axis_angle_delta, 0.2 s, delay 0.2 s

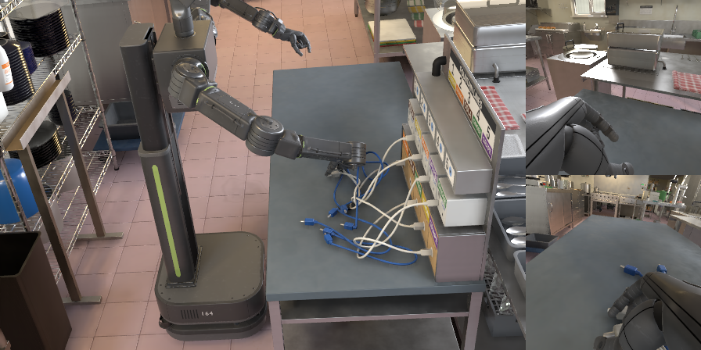R 496 -203 36, -52 19 -83, 28 96 4, 14, tips 13 20 104, 13 59 106, 5 36 62, -8 34 55, -18 33 50. L 446 355 228, 42 -50 -76, -77 -64 0, 17, tips 13 -19 104, 13 -60 105, 5 -37 62, -8 -34 56, -18 -33 50. Base. Camera 412 -1928 1178, -7 83 -55, 100 2 -9

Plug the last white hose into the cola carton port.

right position: 0.5 0.2 0.0; rotation: -0.14 -0.44 0.89 16.9; gripper: 1.4; thumb: 0.0 0.0 0.0; index: 0.0 -0.1 0.0; middle: 0.0 0.0 0.0; ring: 0.0 0.0 0.0; little: 0.0 0.0 0.1
left position: 0.0 0.0 0.0; rotation: 0.99 0.01 -0.11 0.1; thumb: 0.0 0.0 0.0; index: 0.0 0.1 0.0; middle: 0.0 0.0 0.0; ring: 0.0 0.0 0.0; little: 0.0 0.0 0.1
base: 0.0 0.0 0.0
